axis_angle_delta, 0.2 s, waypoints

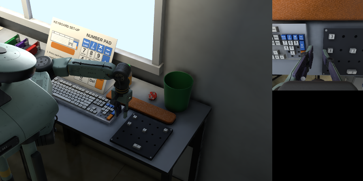R 653 -38 858, -1 2 -100, 17 -98 -2, 28. Base. Camera -333 -977 2169, 57 50 -65, 66 -75 1

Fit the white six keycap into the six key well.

position: 0.4 -3.9 -1.1; rotation: -0.98 -0.21 -0.02 1.1
